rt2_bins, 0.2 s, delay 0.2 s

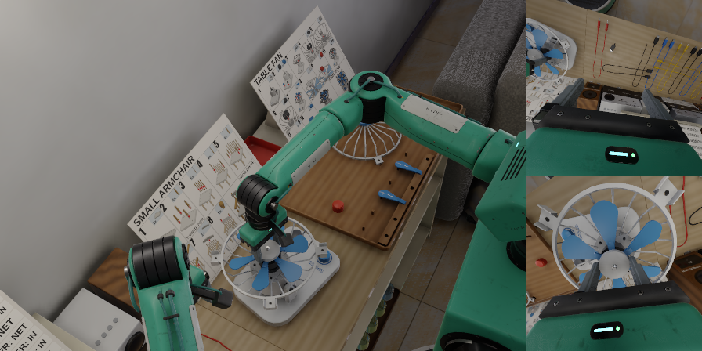R 573 21 197, 0 0 -100, 27 96 0, 54. L 537 335 428, 0 0 -100, 0 100 0, 110. Base. Camera 140 598 1322, 37 -53 -76, -87 -47 -10

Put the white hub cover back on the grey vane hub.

0 128 128 128 128 128 128 152 128 128 128 128 128 128 0 128 128 128
